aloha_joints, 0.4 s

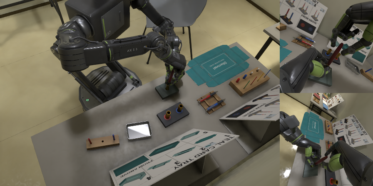R joints -55 147 66 105 98 -47 32, 492 -49 899, 0 0 -100, 76 65 0, 11, tips 15 28 125, 15 65 125, 6 44 74, -10 41 66, -22 39 60. L joints 35 25 -43 113 39 -48 81, 486 -55 809, 0 -91 -42, -100 0 1, 0, tips 15 -37 124, 16 -55 125, 6 -45 63, -10 -43 56, -22 -42 51. Torso joints 230. Base. Camera 706 -637 1640, -30 45 -84, 81 59 3
[0.611, 0.433, -0.748, 1.977, 0.689, -0.837, 1.416, 0.00, 0.015, -0.037, 0.124, 0.016, -0.055, 0.125, 0.006, -0.045, 0.063, -0.010, -0.043, 0.056, -0.022, -0.042, 0.051, -0.967, 2.564, 1.144, 1.825, 1.711, -0.813, 0.550, 0.12, 0.015, 0.028, 0.125, 0.015, 0.065, 0.125, 0.006, 0.044, 0.074, -0.010, 0.041, 0.066, -0.022, 0.039, 0.060, 0.230, 0.000, 0.000, 0.000]

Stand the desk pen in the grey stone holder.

[0.612, 0.433, -0.748, 1.977, 0.690, -0.837, 1.416, 0.00, 0.016, -0.047, 0.121, 0.018, -0.047, 0.123, 0.006, -0.045, 0.063, -0.010, -0.043, 0.056, -0.021, -0.042, 0.051, -0.984, 2.564, 1.167, 1.823, 1.698, -0.829, 0.556, 0.12, 0.015, 0.028, 0.125, 0.015, 0.065, 0.125, 0.006, 0.044, 0.074, -0.010, 0.041, 0.066, -0.022, 0.039, 0.060, 0.229, 0.000, 0.000, 0.000]
